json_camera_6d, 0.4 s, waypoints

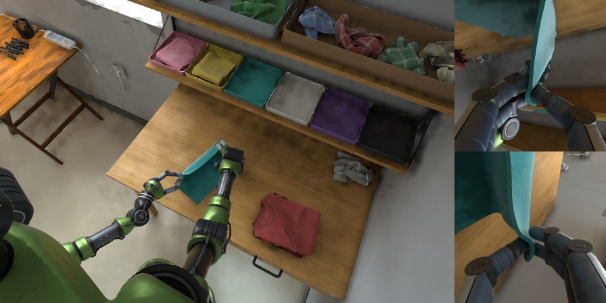R -32 -32 1339, -40 -44 80, -50 -62 -60, 0, tips 0 -8 146, 12 7 148, -12 7 147. L -205 110 1246, 80 -38 47, -50 -85 18, 0, tips 0 7 146, 12 -4 148, -12 -4 146. Base. Camera 2017, 1 -50 -86
{"right": {"position": [-0.032, -0.032, 1.339], "rotation": [-0.765, 0.643, -0.027, -0.503, -0.624, -0.598], "gripper": 0.000, "thumb": [0.000, -0.008, 0.146], "index": [0.012, 0.007, 0.148], "middle": [-0.012, 0.007, 0.147]}, "left": {"position": [-0.205, 0.110, 1.246], "rotation": [-0.332, 0.378, 0.864, -0.504, -0.845, 0.176], "gripper": 0.000, "thumb": [0.000, 0.007, 0.146], "index": [0.012, -0.004, 0.148], "middle": [-0.012, -0.004, 0.146]}, "base": [0.000, 0.000, 0.000]}

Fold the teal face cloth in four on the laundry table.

{"right": {"position": [-0.023, -0.019, 1.350], "rotation": [-0.804, 0.595, 0.003, -0.486, -0.654, -0.579], "gripper": 0.000, "thumb": [0.000, 0.011, 0.137], "index": [0.012, -0.007, 0.141], "middle": [-0.012, -0.008, 0.140]}, "left": {"position": [-0.191, 0.128, 1.251], "rotation": [-0.471, 0.194, 0.861, -0.382, -0.924, 0.000], "gripper": 0.000, "thumb": [0.000, -0.010, 0.137], "index": [0.012, 0.011, 0.140], "middle": [-0.012, 0.007, 0.141]}, "base": [0.000, 0.000, 0.000]}
